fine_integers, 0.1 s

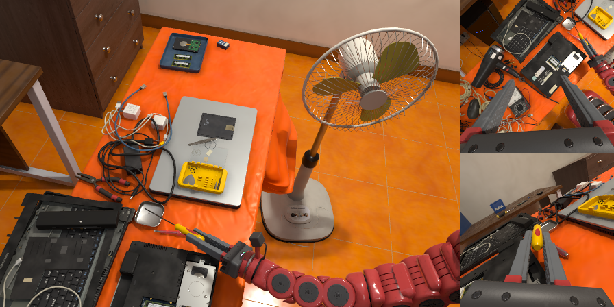R 695 -159 77, 94 -33 -12, -34 -80 -50, 18. L 711 161 399, 33 -29 -90, -65 -76 1, 80. Camera 595 193 902, 6 -60 -80, -98 -20 7
69517,-15865,7740,-20585,9431,-19954,1789,71067,16062,39867,27268,-10106,6286,8000

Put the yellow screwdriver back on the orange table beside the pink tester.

64619,-19028,5991,-21105,3615,-21195,116,71054,16061,39875,27285,-10106,6309,8000
